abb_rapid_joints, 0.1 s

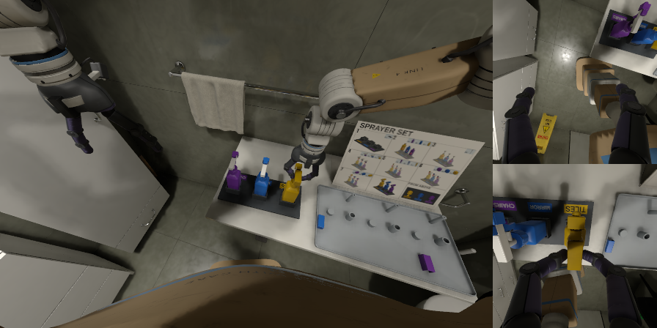R joints 107 18 -123 100 -61 11 -84, 394 -191 208, 0 0 -100, -28 -96 0, 17, tips 0 -17 145, 0 16 146. L joints 146 31 -124 113 -71 42 -105, 343 257 426, 0 0 -100, 0 -100 0, 126, tips 0 75 146, 0 -74 147. Torso joints 622. Base. Camera 91 -2 684, 61 -2 -79, -3 -100 0
T_ROB_R: MoveAbsJ [107.2,18.5,-122.8,99.6,-60.5,11.0,-84.3], vmax, fine, tool0;
T_ROB_R: g_MoveTo 16.7;
T_ROB_R: Set_thumb [0.0,-17.0,145.3];
T_ROB_R: Set_index [0.0,16.3,145.9];
T_ROB_L: MoveAbsJ [146.0,30.6,-123.7,112.9,-71.1,42.0,-105.0], vmax, fine, tool0;
T_ROB_L: g_MoveTo 126.1;
T_ROB_L: Set_thumb [0.0,74.6,146.0];
T_ROB_L: Set_index [0.0,-74.1,146.5];
Set_torso [622.1];
Set_base [0.0,0.0,0.0];

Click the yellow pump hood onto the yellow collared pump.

T_ROB_R: MoveAbsJ [106.8,18.4,-123.0,99.3,-60.3,10.7,-84.5], vmax, fine, tool0;
T_ROB_R: g_MoveTo 2.2;
T_ROB_R: Set_thumb [0.0,-12.0,143.3];
T_ROB_R: Set_index [0.0,8.3,142.9];
